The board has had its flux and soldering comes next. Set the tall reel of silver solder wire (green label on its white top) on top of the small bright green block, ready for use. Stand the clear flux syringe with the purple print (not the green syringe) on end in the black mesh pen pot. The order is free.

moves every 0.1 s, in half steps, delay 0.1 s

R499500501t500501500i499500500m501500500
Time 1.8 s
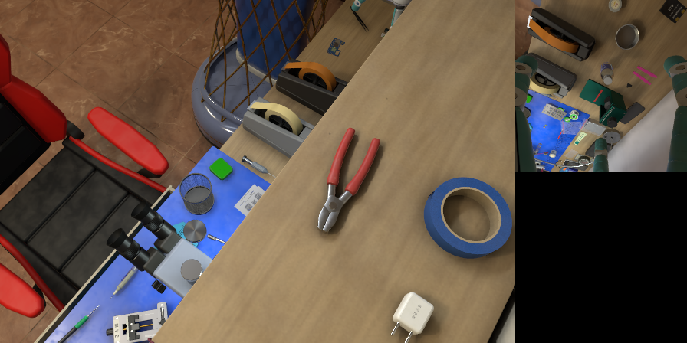C566 R576702431500600500581500442142t500418647i571541647m429541647e529640476

R487502493500496500500t500503501i496498502m504498502
R467508477500488500500t500511504i485492505m515492505e486510495
R439514459499480501500t500504500i497498500m503498500e479518494
R419520443499472501500t500503499i499499498m501499498e469524490
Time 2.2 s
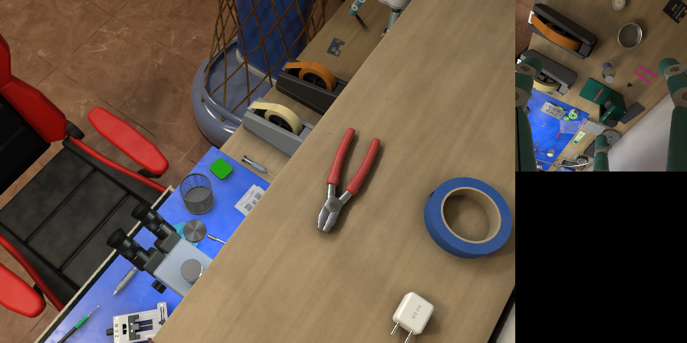C566 R571704427500600500585500447128t500426649i562536650m438536650e527641475

R403524433499468501500t500505498i498498497m502498497e464528480
R398528428499466501500t500507499i496498499m503498499e460530473
R395530428499466501500t500506501i491495502m508495502e460532470
R395528425497464503500t500502499i497499499m503499499e457530464
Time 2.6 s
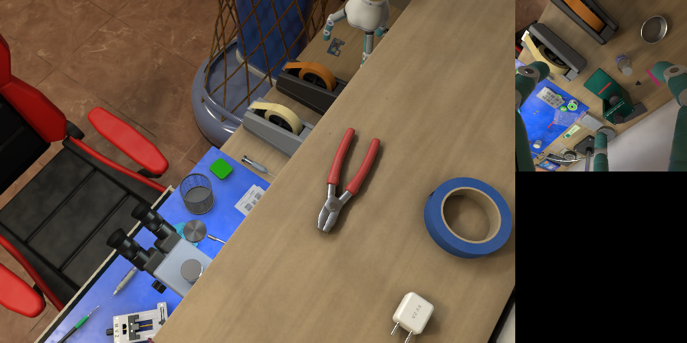C566 R553708415500600499594500465121t500432647i559534648m440534648e520646471

R393524427497464503500t500508499i493496499m507496499e454526459
R392522428497464503500t500508499i494497498m506497498e452526455
R391520429499466504500t500508500i492495499m508495499e448524456
R392516431499466504500t500507500i490494500m510494500
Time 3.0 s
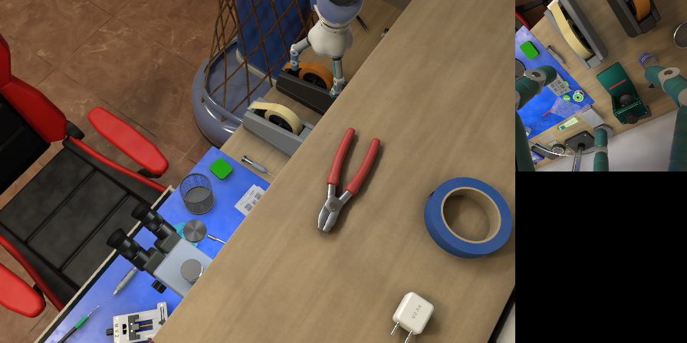C566 R534713402499600498599501486102t500440647i551529646m449530647e511651463

R392514431496466504500t500507500i490494500m511494500
R391510432493466507500t500506500i495497500m505497500
R389506434490466510500t500507500i496497500m504498500
R389502437489468512500t500507500i496497500m504498500
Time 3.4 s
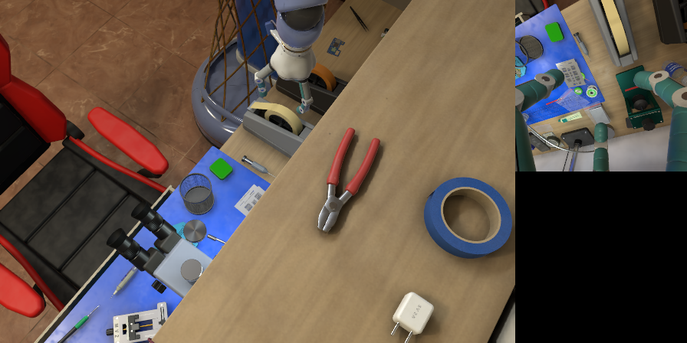C566 R514715389496600495600505507084t500448647i542524647m457525647e500653456

R389498437488468513500t500508500
R388496438486468515500i496498500m504497500
R388494438486468515500t500505500i495498500m504497500
R387492439488468516500t500505500m504497500
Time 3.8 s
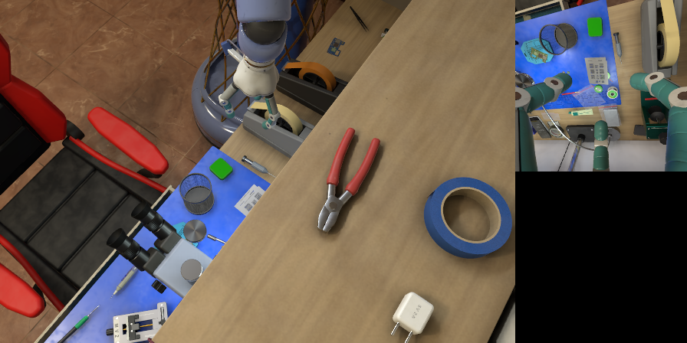C566 R494715377490599486596514526071t500456647i538522647m462522647e492654452

R387488439488468516500t500505500i496498500m505498500
R389486439489468517500t500505500i496497500m505498500
R391482438489466520500t500505500i496497500m505498500
R392476436488464522500t500505500i496497500m504497500
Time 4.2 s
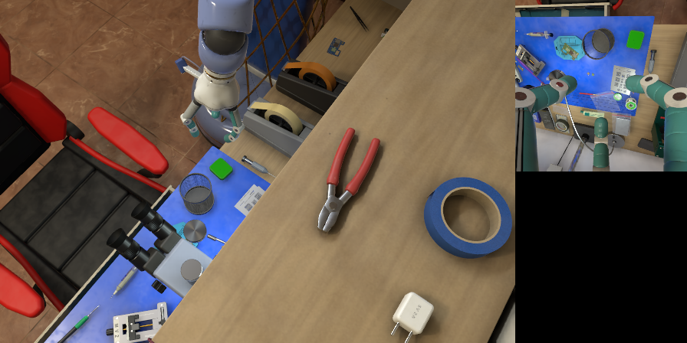C566 R474712366483596478587525543059t500463647i533519647m468519647e482655447

R395470434486466523500t500505500i495498500m504497500
R396464432484472523500t500507498i491495497m509495497
R399456432481476526500t500514496i483490494m517490494
R405446429477478528500t500504499i496497499m504498499
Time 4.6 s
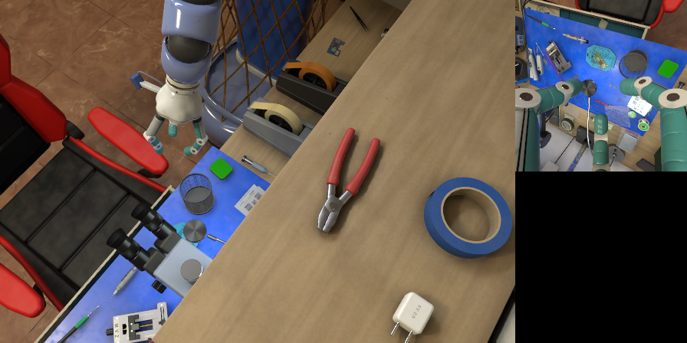C566 R452706352474590465570543557031t500475644i520511643m480511643e472654443

R413438429475478532500t500496502i505503503m495503503
R420432427474478533500
R427432431477480533500i506504502m494503502e480506486
R435434435478482532500t500498500
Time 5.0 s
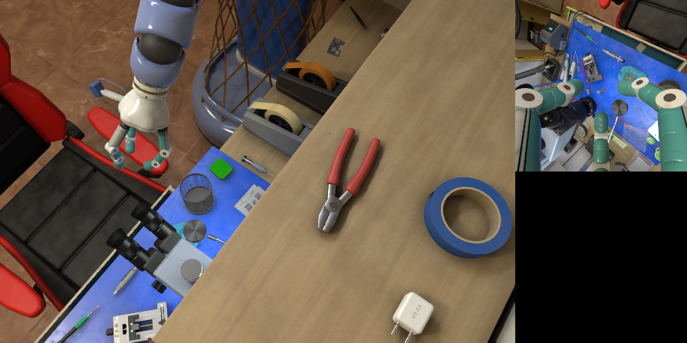C566 R439696340464580451555560558046t500469647i527516647m473516647e467654440

R448444448480486527500
R461456460485488522500
R477470475489492514500
hold
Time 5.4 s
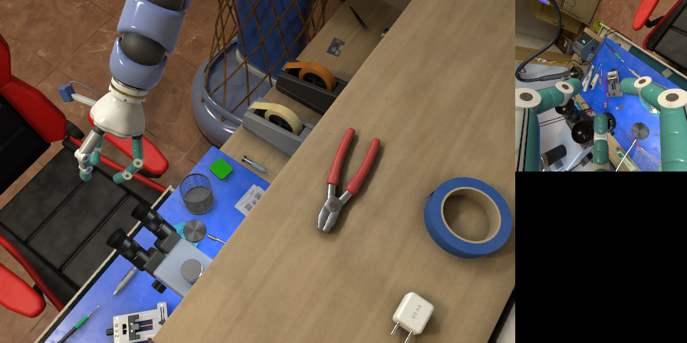C566 R431688332458570442541572556049t500468646i528516647m472516647e464654438

hold
hold
hold
hold
hold
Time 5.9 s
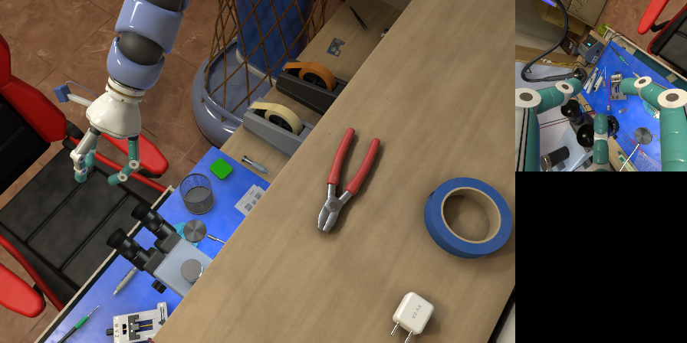C566 R430687332457568441540573555049t500468646i528516647m472516647e464654438

R503496503
hold
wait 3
R501502501e500506500
R500510503e500514500
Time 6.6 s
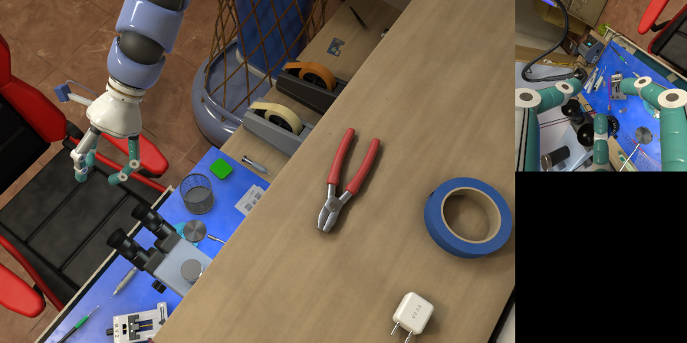C566 R430687332457568441540573555049t500468646i528516647m472516647e464655438

R501520501e499524501
R503528503e500532500
R501536501e497538500
R501544501e497546500
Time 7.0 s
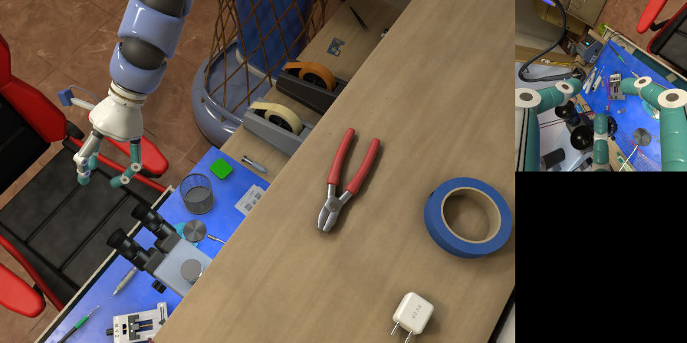C566 R430692332457568441540573555049t500468646i528516647m472516647e464660438

R500554503e497554500
R501562501e499560501
R501560501e499558501
R501556501e499554501
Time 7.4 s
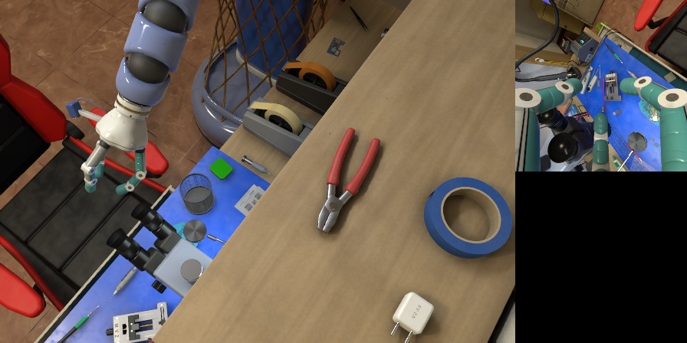C566 R430703332457568441540573555049t500468646i528516647m472516647e464670438

R503546503e499546501
R503546503e499548501
R501548501e499550499
R500546503e499548499
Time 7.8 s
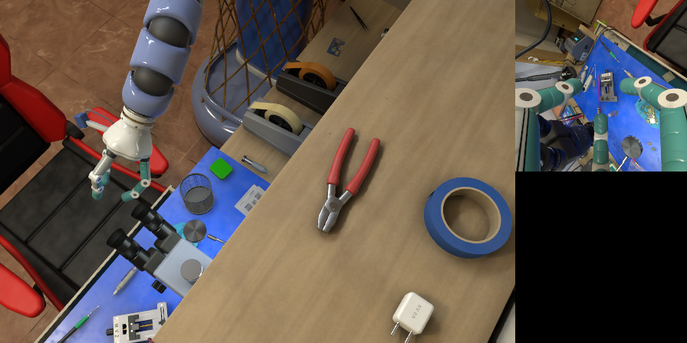C566 R430713332457568441540573555049t500468646i528516647m472516647e464678438

R501542501e499546499
R501548501e497550500
R501554501e497556500
R500554503e497556500
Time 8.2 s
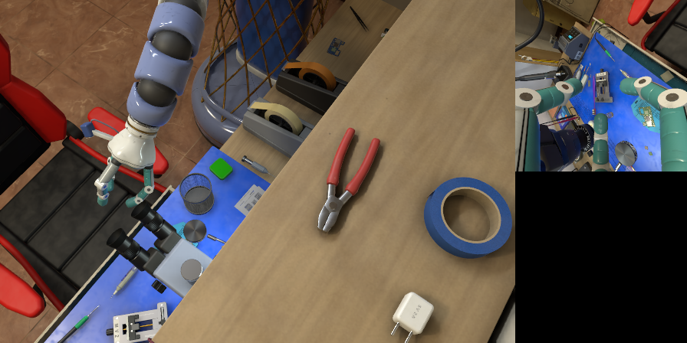C566 R430720332457568441540573555049t500468646i528516647m472516647e464687438

R501552501e500556500
R501552501e499554499
R501550501e499554499
R501552501e499554501
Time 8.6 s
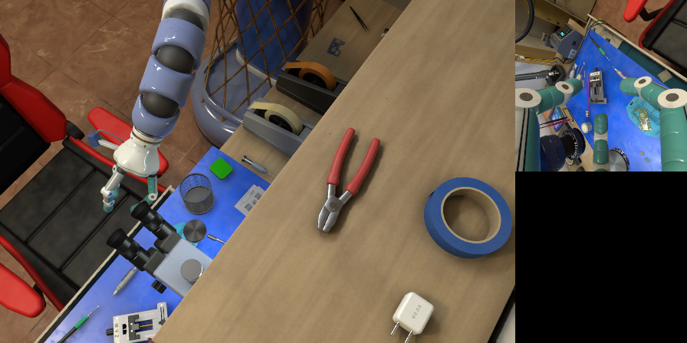C566 R430730332457568441540573555049t500468646i528516647m472516647e464697438

R501552501e499554501
R501554501e497554500
R501554501e499556501
R500554503e500556500
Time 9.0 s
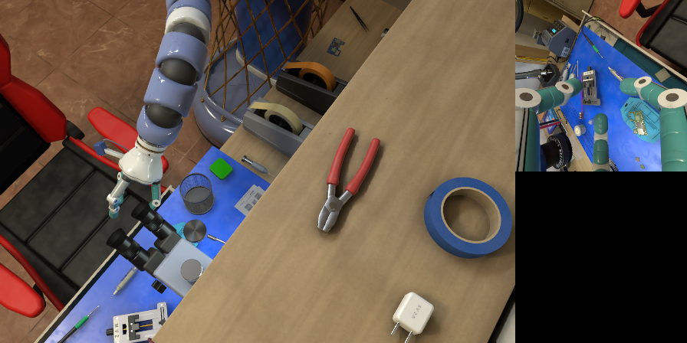C566 R430740332457568441540573555049t500468646i528516647m472516647e464707438

R500546503e499548499
R501544501e499546499
R501544501e499548499
R501552501e499554499
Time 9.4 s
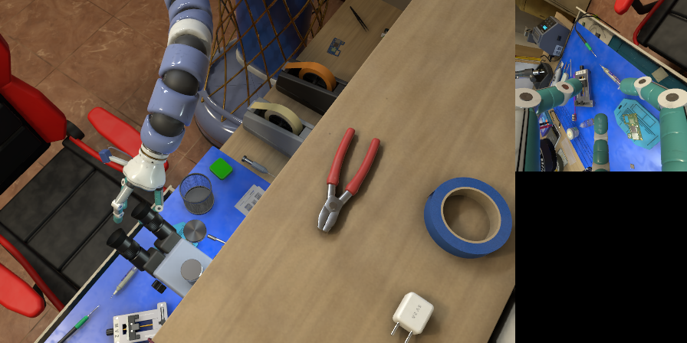C566 R430748332457568441540573555049t500468646i528516647m472516647e464715438

R501554501e500556500
R501550501e499550499
R501544501e499546501
R501544501e497546500
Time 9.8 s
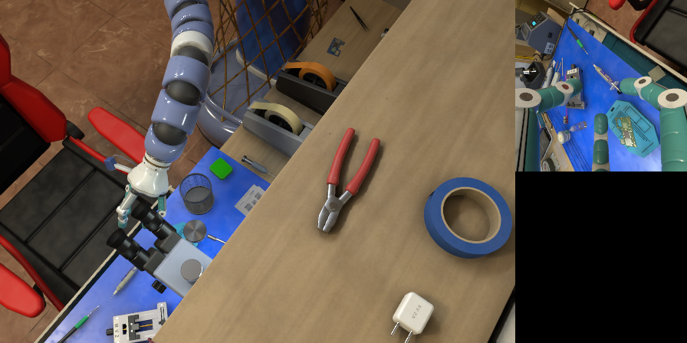C566 R430759332457568441540573555049t500468646i528516647m472516647e464724438

R501548501e499550499
R501548501e499550499
R501542501e499548499
R500532503e499540499
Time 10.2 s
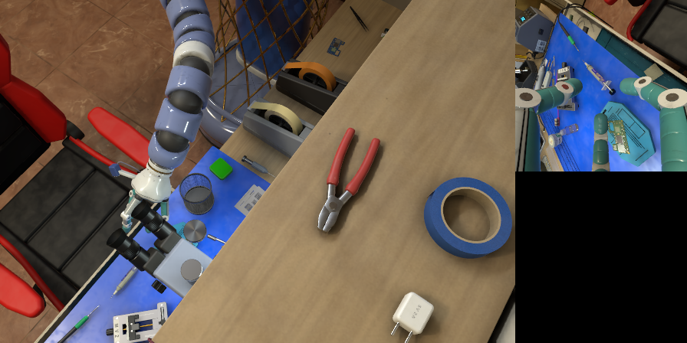C566 R431767332457568441540573555049t500468646i528516647m472516647e464733438

R499522501e499530499
R500514500
hold
R501502501
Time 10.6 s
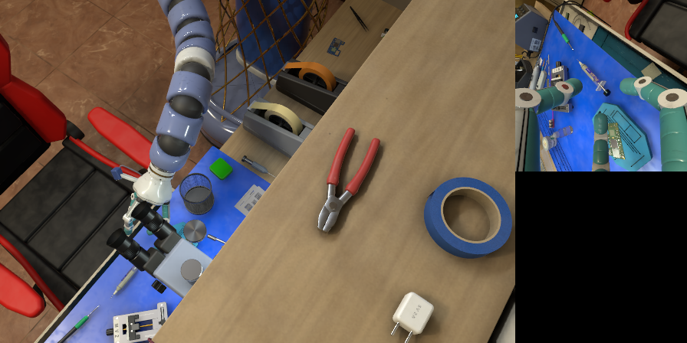C566 R430769332457568441540573555049t500468646i528516647m472516647e464737438

hold
hold
R497512477
R492524454t500505500i496497500m504498500
R485534434t500503500i495497499m505498499
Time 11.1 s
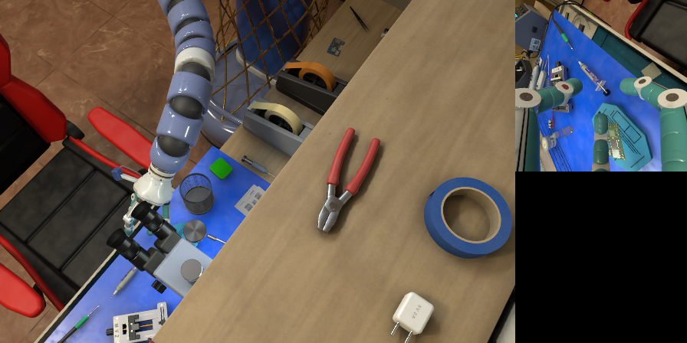C566 R430771330457568441540573555049t500468646i528516647m472516647e461736435

R482534426t500504500i496498500m504498500e452486435
R482540428t500503500i496498499m504498499e459484433
R484538430t500500501i499500500m500499500e470480433
R486544442t500503499i495497498m505497498e477480445
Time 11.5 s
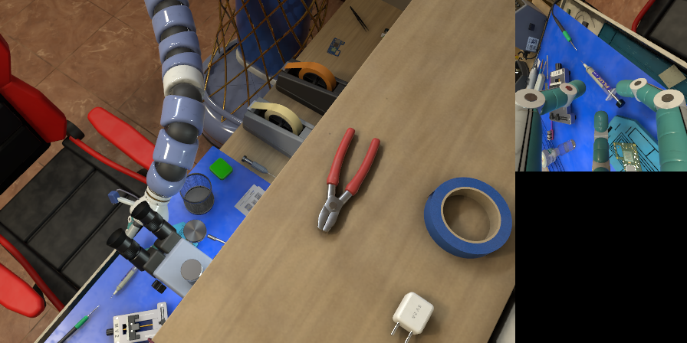C566 R427779315456568441540573555037t500473647i523513646m477513646e453733423

R489546462t500501500i501500500m499500500
R495544482t500504499i497498499m504498499
R498538496t500506498i493496498m507496498
R500526500t500508497i490494496m510495496
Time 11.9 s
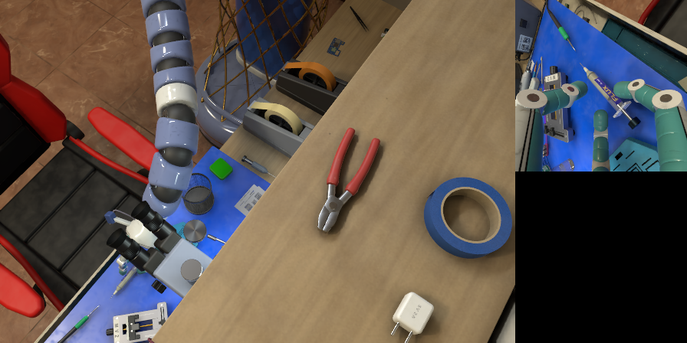C566 R425787310457568441540573555030t500476646i520511645m481511645e452731418

Rt500498501i503502502m497502502
R501506501t500497502i503502502m497502502
R502504504t500500501i500500501m501500501
R503504506t500506498i492496497m508495497
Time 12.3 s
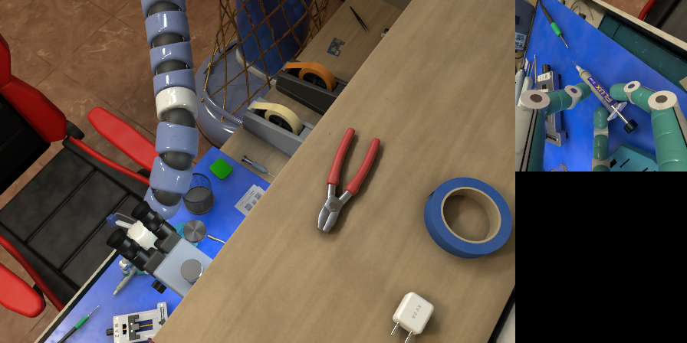C566 R425789310457568441540573555028t500477646i519511646m482511646e451732418

R506504505t500503501i498499501m502499501
R504502504t500502501i499499502m501499502
Rt500502501i504503502m496503502
Rt500504500i504503501
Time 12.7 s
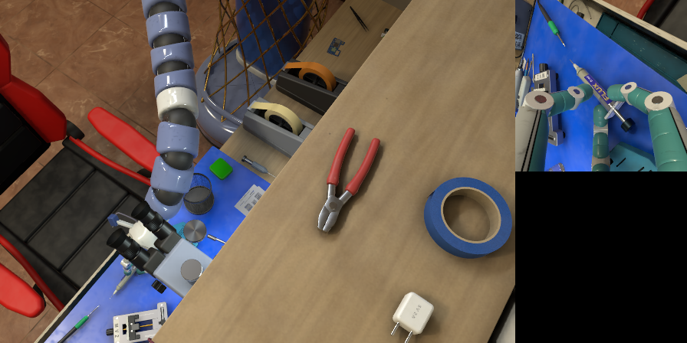C566 R426789311457568441540573555019t500481646i515507646m485507646e452733419

Rt500505500
Rt500504500m497503501
Rt500505500
Rt500505500
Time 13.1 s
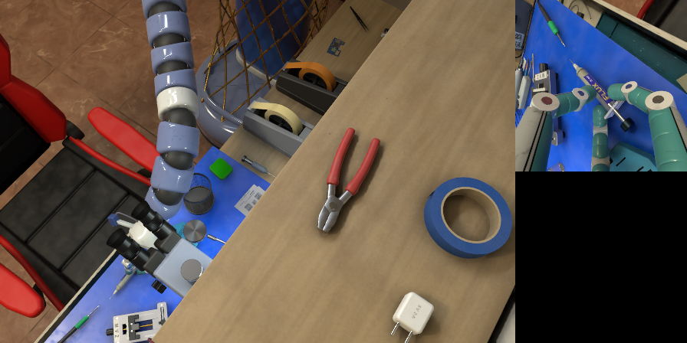C566 R425789311457568441540573555017t500486646i516508645m484508645e452733418

Rt500504500
Rt500505500
R501492501t500502499i498500500m502500500
R501480501t500504497i494498498m506498498
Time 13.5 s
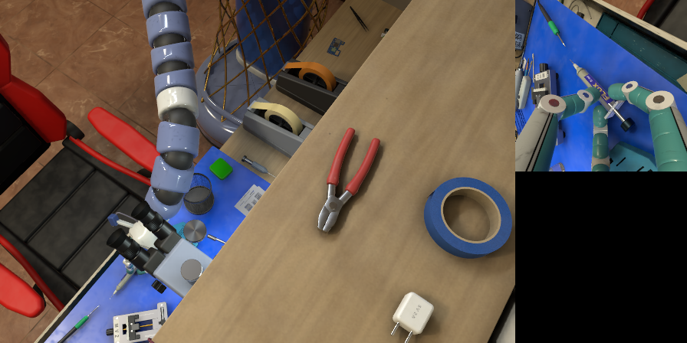C566 R425789311457568441540573555015t500491647i517509646m484509646e452733419

R501460501
R501442501t500503498
R499440501t500501500i499499500
R499450501t500496503i504502503m496502503
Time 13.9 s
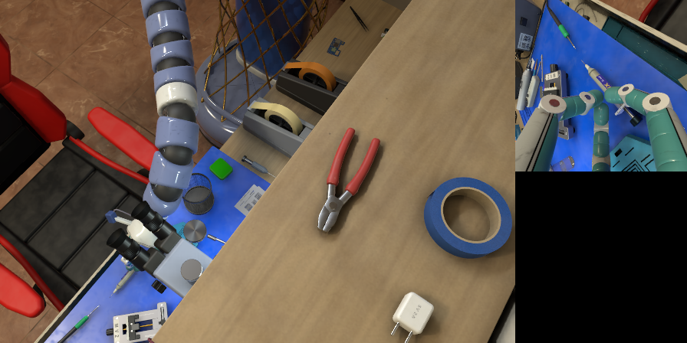C566 R426780311457568441540573555005t500494644i511507644m490506644e452730419

R501468501t500500503i501500503m499500503
R500482500i499500502
Rt500504500i497498501m503498501
Ri496498500m504498500
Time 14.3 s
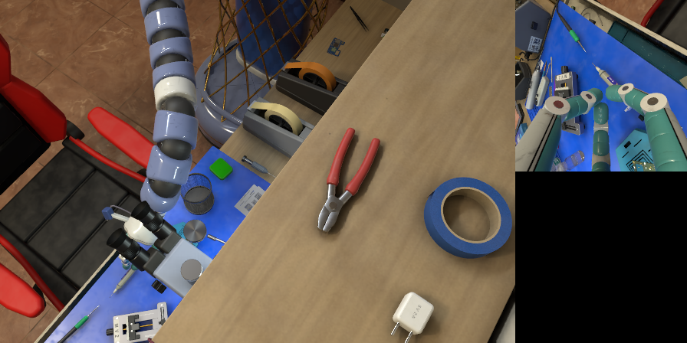C566 R426777311457568441540573555006t500494647i512507647m488507647e452728419

Ri495497500m505497500
Rt500497500i498499500m502499500
R497510500t500484500i509505499m490505499
R493528499t500485500i510506500m490506500
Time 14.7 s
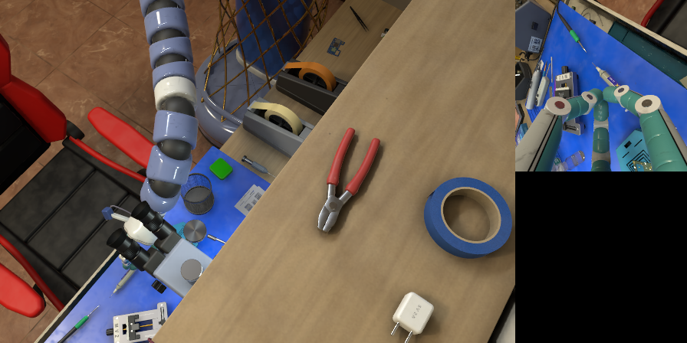C566 R425778310457568441540573555013t500486647i513507646m487507647e452728419

R493542499i508505500m492505500
R494548500t500491500i507504500m493504500
R499542501
R501532501
